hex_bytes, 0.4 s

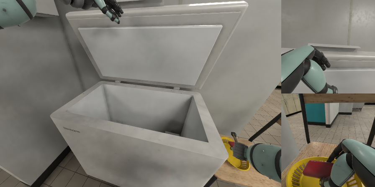R 619 647 364, 16 82 55, 96 -1 -27, 25, tips 15 18 124, 16 72 125, 6 43 68, -10 40 60. L -93 -62 526, 75 60 28, -7 50 -87, 52, tips 15 -13 125, 21 -80 126, 4 -80 125, -13 -81 121. Camera 1191, 0 52 86, 100 0 0

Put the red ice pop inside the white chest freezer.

896807712800800800E4B8008008008008008008008017E180080A7E17FE7FC7FD800800800766800800800800800800800800800800800800
